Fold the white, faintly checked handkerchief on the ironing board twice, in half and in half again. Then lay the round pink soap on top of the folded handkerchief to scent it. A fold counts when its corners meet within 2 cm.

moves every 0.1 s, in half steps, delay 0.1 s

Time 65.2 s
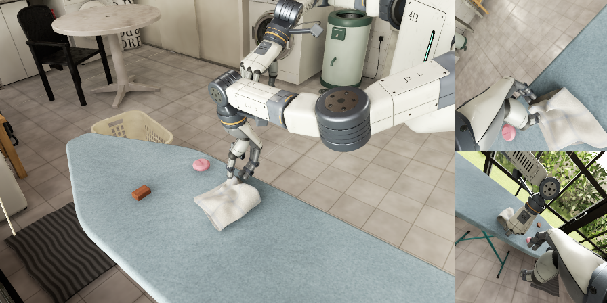C535 R518600454494600494427491432051t515514624i524580626m507580625r490540566l478539560e571554533 L501630414465590474430457443032t515477624i523430626m506429625r490460566l479461559e544571369

L512460508516468498500e505490466
L504464504514468500500t500505500i500495500m500496500
L500468500516468501500t500505500i500496500m500496500
L499472499516466501500i500496500m500496500
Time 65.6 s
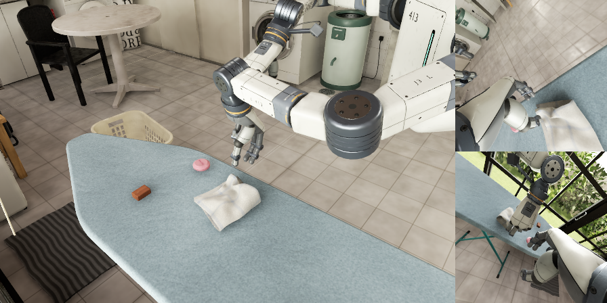C535 R518600454494600494427491432051t515514624i524580626m507580625r490540566l478539560e571554533 L504621416471593478445465425044t515483624i524423626m506423626r490460566l479461559e545569362

L496474496514466500500t500504500i500496500m500496500
L496474496513466501500t500503500
L496476493513466501500t500504500i500497500m500497500
L493478490513466501500
